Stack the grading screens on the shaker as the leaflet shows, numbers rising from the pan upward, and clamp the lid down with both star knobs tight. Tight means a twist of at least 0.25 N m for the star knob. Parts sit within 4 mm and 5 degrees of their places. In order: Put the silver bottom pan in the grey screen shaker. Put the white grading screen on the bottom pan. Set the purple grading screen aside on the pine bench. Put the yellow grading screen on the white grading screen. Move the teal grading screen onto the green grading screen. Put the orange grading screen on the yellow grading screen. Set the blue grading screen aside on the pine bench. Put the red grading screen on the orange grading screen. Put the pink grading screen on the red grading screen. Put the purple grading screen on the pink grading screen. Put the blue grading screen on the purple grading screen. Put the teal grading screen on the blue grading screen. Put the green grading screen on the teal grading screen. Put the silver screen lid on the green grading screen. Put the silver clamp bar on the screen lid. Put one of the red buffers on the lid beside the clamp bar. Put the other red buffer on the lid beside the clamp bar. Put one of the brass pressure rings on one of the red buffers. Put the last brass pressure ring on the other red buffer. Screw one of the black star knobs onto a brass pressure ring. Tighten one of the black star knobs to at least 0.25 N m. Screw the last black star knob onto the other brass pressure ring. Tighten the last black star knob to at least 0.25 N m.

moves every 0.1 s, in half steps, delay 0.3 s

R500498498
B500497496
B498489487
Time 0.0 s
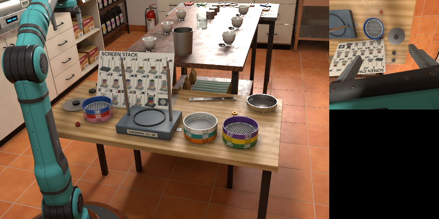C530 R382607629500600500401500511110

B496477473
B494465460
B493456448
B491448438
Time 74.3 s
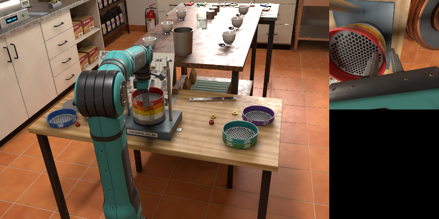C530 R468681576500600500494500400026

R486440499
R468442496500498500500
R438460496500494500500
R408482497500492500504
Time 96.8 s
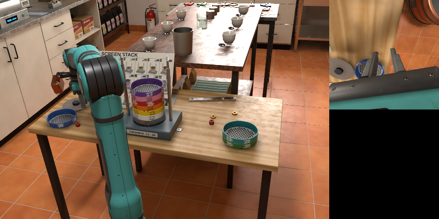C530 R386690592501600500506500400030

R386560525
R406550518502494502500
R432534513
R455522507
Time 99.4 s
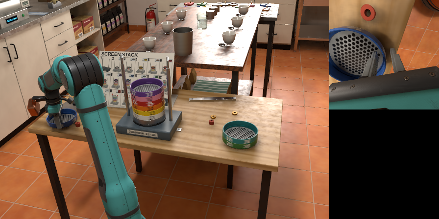C530 R358716598500600500512500401028

R500494498
R500484498
R500470498
R509448493
R524428483
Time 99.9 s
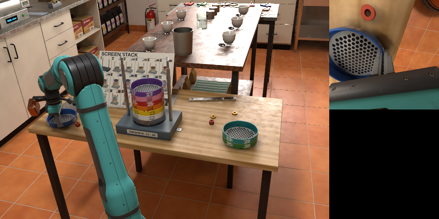C530 R358716598500600500512500401002

R555412464502502500500
R583402445
R606402432
R621402425
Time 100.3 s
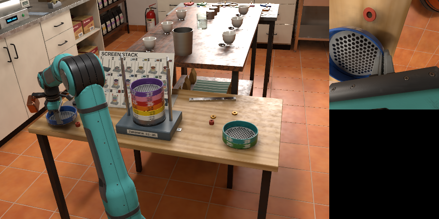C530 R360709597500600499512500401002

R625404423
R629404421
R629404421
R631404423
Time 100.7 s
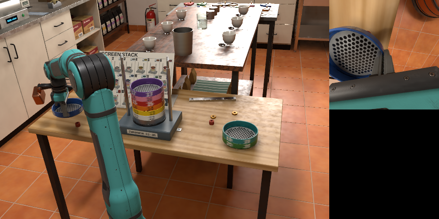C530 R376694587499600500511500401002

R633406425
R632406427500502498500
R634404428
R634404429
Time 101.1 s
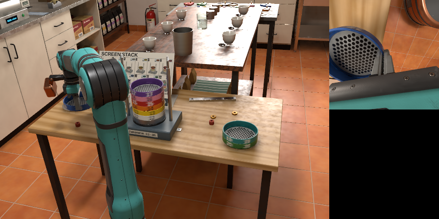C530 R397679575499600500511500401002

R639408433
R644416440500502498500
R653430452500506498500
R660446469500510498500
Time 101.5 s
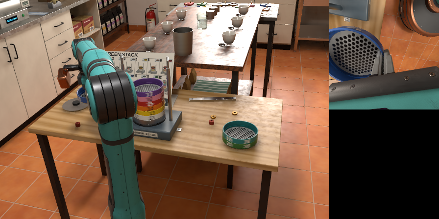C530 R418664564499600500510500400002

R663466498500512498500
R659482525500510498500
R641500557500504496500
R619512578500498496500
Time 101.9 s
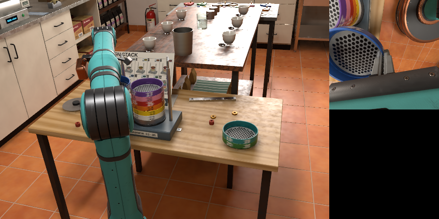C530 R442653557499600500507500400002

R587520585500492496500
R563522580500488498500
R539520560502488498500
R523514542502490498500
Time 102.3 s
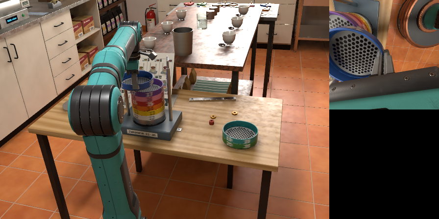C530 R464653565499600500505500400002

hold
R505502511
hold
R500498500
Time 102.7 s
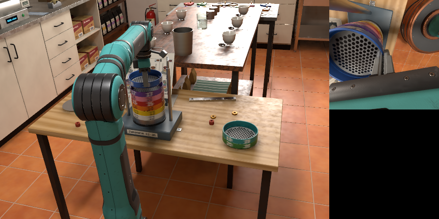C530 R471657575500600500511500401002

hold
hold
R500504498
R500512498
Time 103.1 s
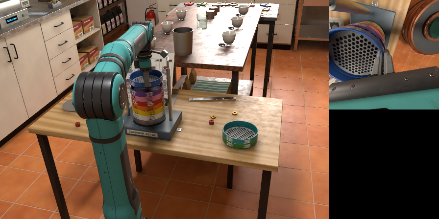C530 R471657576500600500511500401002

R500520498
R500522498
R500520498
R500518498
hold
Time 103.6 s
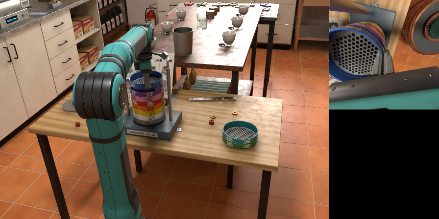C530 R471660576500600500511500401002

hold
hold
hold
R500498498500500500524
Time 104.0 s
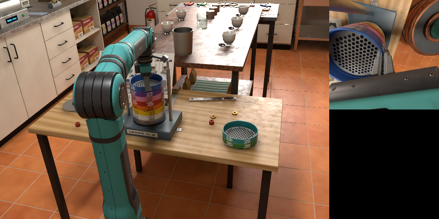C530 R471662576500600500511500401002

hold
hold
hold
hold
hold
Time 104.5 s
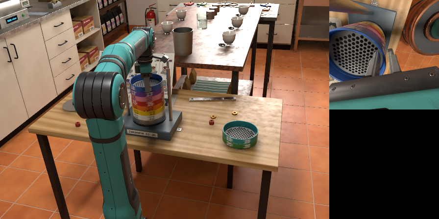C530 R471663576500600500511500401026

R498488498
R498476498
R498458498
R503448494
R511444487
R525452475
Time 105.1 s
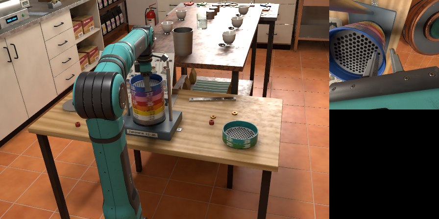C530 R471660576500600500511500401026

R549476455500502500500
R573500438500504500504
R602528429500508500500
R622546428500510500500
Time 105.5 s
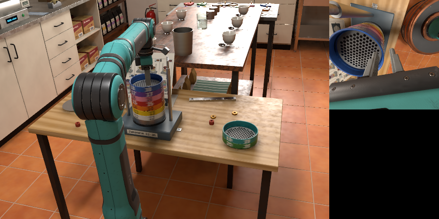C530 R476653572500600500511500401028

R635560434500510500500
R641568443500510498500
R644572447500510498500
R645574451498512498500
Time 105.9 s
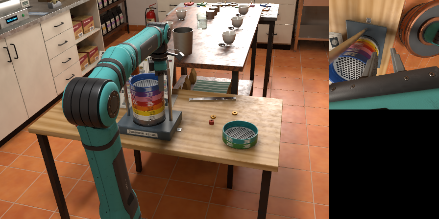C530 R492659563499600501507501400030

R644576451498512498500
R645576453498512498500
R644578454500512498500
R645578454500512498500
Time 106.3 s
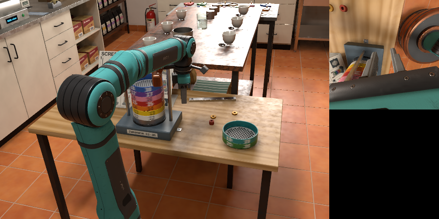C530 R515670555499600500501500400030

R645580454500512498500
R642580453500512496500
R634576457500512496500
R621568460498512498500
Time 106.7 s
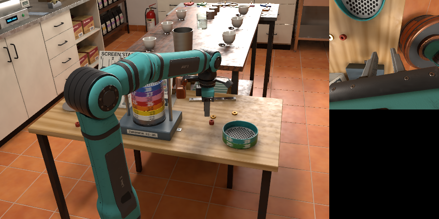C530 R538683548499600501494501400030

R603558468498510498500
R586548474
R562534482500504498500
R541522486500504498500
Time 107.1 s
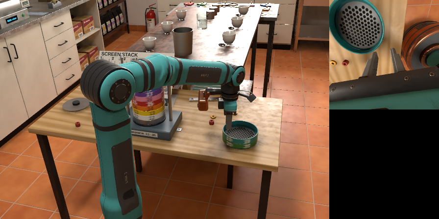C530 R558694542499600500488500401030

R521510493
hold
hold
hold
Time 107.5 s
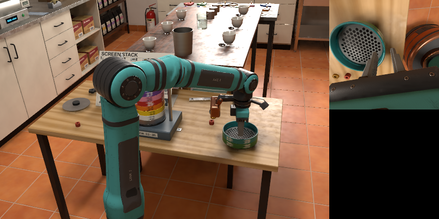C530 R566699539499600500485500401030

hold
hold
hold
hold
R496498501
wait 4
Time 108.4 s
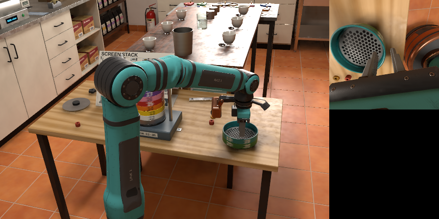C530 R567699539500600500485500401030

R500508498
R500518498
R500530498
R498536498
R498540500
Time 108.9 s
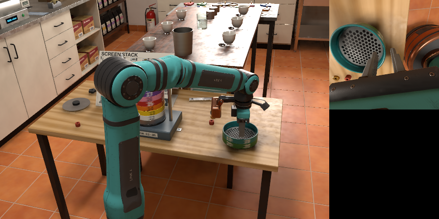C530 R567701539500600500485500401030

R498538500
R498534500
R500526498
R500516498
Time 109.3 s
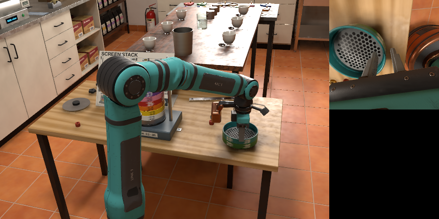C530 R567707539500600500485500401030

hold
hold
R498498500
hold
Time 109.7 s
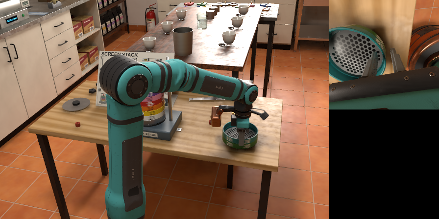C530 R567711539500600500485500401030

hold
R498498500500500500470
hold
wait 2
R500496498
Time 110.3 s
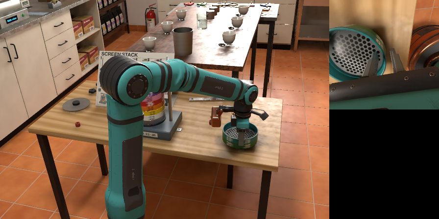C530 R567711539500600500485500401007

hold
R500490498
R498480498
R492462499
R482438499
R457418498
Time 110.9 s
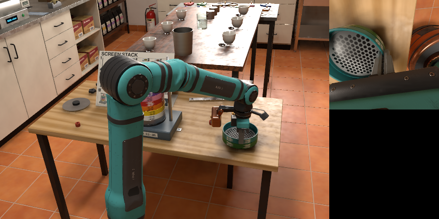C530 R567710539500600500485500401002

R425406497
R392400496
R372400495502502500500
R361400493
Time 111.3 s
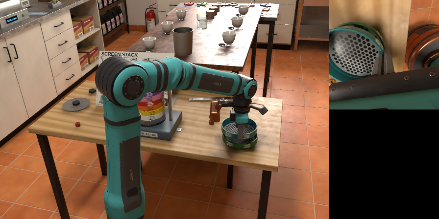C530 R563701539500600500485500401002

R359400491
R357400492500498502500
R355402494500494502500
R356404496500492502500
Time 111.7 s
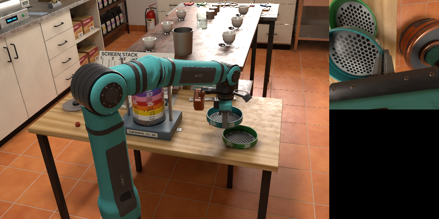C530 R544685538501600500484500401002

R356404497500490502500
R356404497502488502500
R357404497502486502500
R356406505502484502500
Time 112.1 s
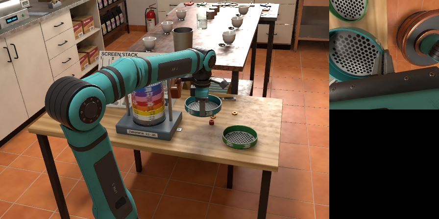C530 R521670538501600500487500401002

R355412516500480502500
R356426535500478502500
R358440559500478502500
R368460586500482502500
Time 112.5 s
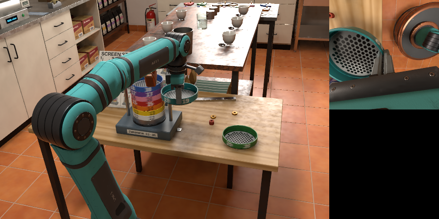C530 R498655538501600500495500400002

R385480615502492502500
R409498629502504502500
R435512632502516502500
R459520620502524502500
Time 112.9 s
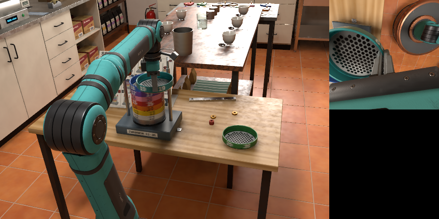C530 R476646548501600500506500400002

R479524599502528502500
R490522574502526502500
R498516550502522500500
R502510528502514500500
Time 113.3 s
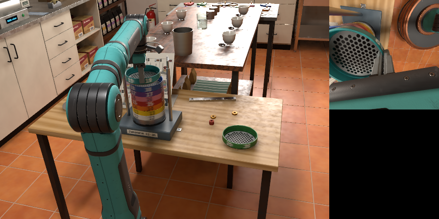C530 R466648568500600500498500400002

R501504512
hold
hold
hold
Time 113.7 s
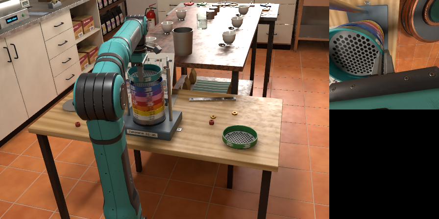C530 R466651576500600500486500401002

hold
hold
R502496498
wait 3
R502504498
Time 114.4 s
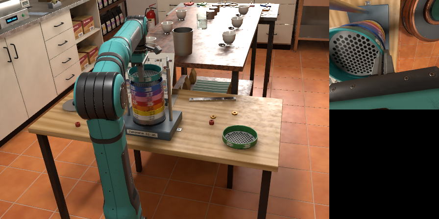C530 R466651576500600500486500401002

R503512495
R503520495
R501522496
R500522498
R500520498
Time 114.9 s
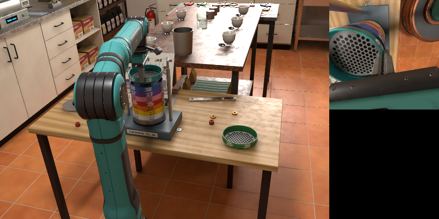C530 R466653576500600500486500401002

hold
hold
hold
hold
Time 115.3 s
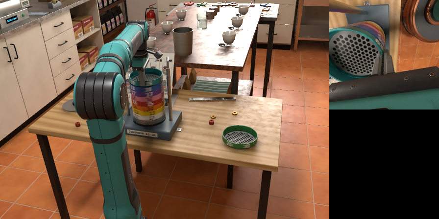C530 R466657576500600500486500401002

R500498498500500500524
hold
hold
hold
hold
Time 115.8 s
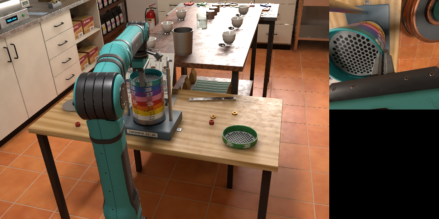C530 R466657576500600500486500401022

hold
R500488498
R499474496
R499456496
R503442493
R518440485
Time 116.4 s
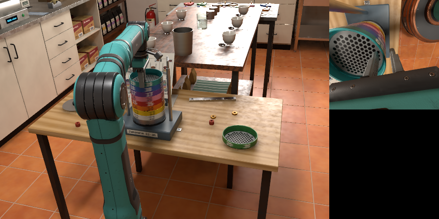C530 R466655576500600500486500401026

R540450472
R572474453500502500500
R600500437500502500504
R623532431
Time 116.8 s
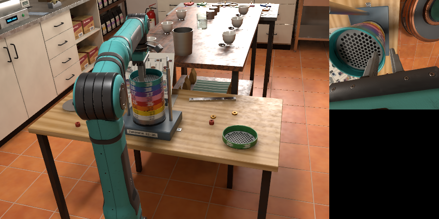C530 R469647575500600500486500401026

R637556432500502498500
R642578439
R643588443
R641594447
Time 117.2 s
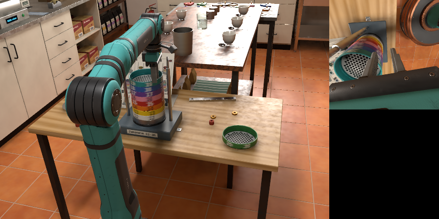C530 R486650565499600501485500401030

R642596449
R642598451
R642598451500502498500
R642600453
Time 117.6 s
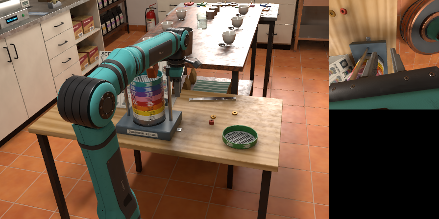C530 R509665557499600501484500401030

R642600452
R642600454
R641598456500498498500
R635594457
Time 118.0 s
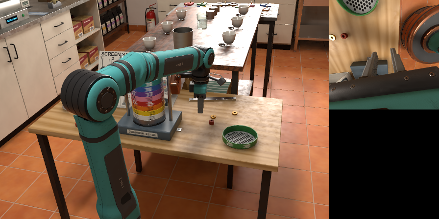C530 R532680550499600501484501401030

R625586461
R608574466
R587562474498498498500
R564544480
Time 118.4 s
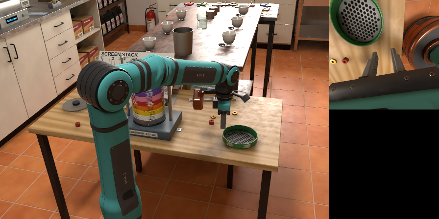C530 R553696543499600501484501401030

R542530485
hold
R510506497
hold
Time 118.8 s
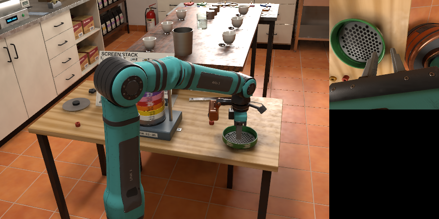C530 R566704540499600500485500401030

hold
hold
hold
hold
